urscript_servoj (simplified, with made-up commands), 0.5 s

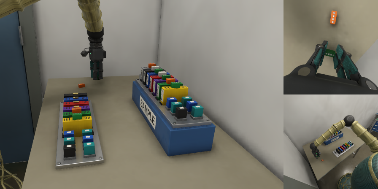R joints 119 -9 58 90 -56 -59 67, 626 298 51, 0 0 -100, -23 97 0, 29. Torso joints 556. Base. Camera 542 -950 435, 24 90 -37, 97 -24 5
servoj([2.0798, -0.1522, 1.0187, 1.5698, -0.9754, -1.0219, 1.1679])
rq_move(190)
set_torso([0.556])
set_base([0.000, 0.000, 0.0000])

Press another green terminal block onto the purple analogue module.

servoj([2.0800, -0.1315, 1.0386, 1.5803, -0.9851, -1.0436, 1.1453])
rq_move(255)
